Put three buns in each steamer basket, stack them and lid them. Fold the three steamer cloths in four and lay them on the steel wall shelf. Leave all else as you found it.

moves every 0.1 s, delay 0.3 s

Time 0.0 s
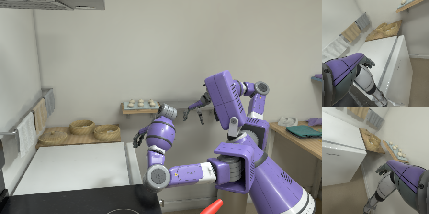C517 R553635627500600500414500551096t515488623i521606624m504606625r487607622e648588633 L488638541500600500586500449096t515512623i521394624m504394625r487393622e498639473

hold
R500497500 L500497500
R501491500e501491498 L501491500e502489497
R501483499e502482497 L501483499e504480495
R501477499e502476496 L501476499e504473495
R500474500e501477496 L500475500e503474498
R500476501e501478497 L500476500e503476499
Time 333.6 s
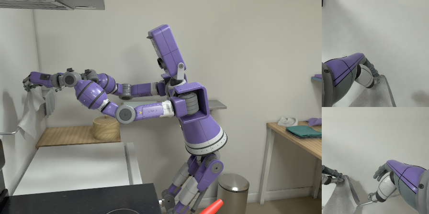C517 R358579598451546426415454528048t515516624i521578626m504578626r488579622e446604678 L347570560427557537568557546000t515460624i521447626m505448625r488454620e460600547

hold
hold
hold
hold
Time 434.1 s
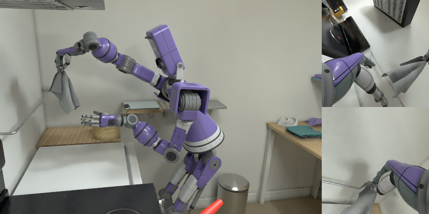C517 R375554587464593508409463519000t515539624i520551626m509551627r488546619e451553635 L409613583405486527527507596096t515512623i521396625m504394625r487393622e521666584

hold
hold
hold
hold
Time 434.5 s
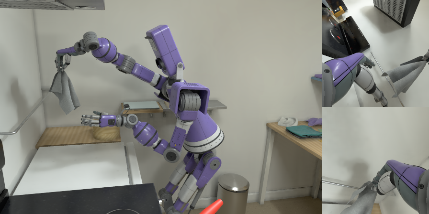C517 R375554587464593508409463519000t515539624i520551626m509551627r488546619e451553635 L409613583405486527527507596096t515512623i521396625m504394625r487393622e521666584

hold
L497501501501499501500e497499499
L495500502502498502500e495499499
L491500504502498503500e492498502
L489499505503497505500e489497505
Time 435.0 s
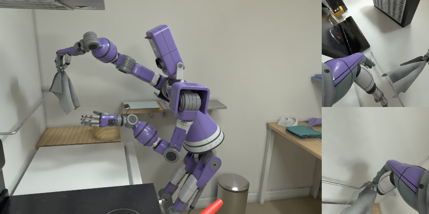C517 R374554587464593508409463519000t515539624i520551626m509551627r488546619e451553635 L409613583405486527527507596096t515512623i521396625m504394625r487393622e521666584

L485499506504496507500e484495503
L482498507505495507500e479494499
L480498507505496507500e475492495
L480497507504496506500e474492493
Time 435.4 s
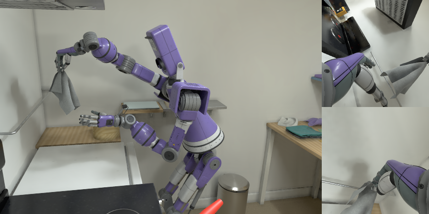C517 R374554587464593508409463519000t515539624i520551626m509551627r488546619e451553635 L406613585405481524523505597096t515512623i521396625m504394625r487393622e518665584

L480496505502498504500e474491490
L481495505e475490488
L481493503500500500500e475489487
L482494502e476489488
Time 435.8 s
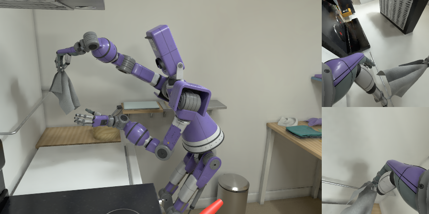C517 R374554587464593508409463519000t515539624i520551626m509551627r488546619e451553635 L398612587406470516517501599096t515512623i521396625m504394625r487393622e508662582

L484495502e481490491
L487495503e485491494
L490496503e488492494
L493499502e491494494
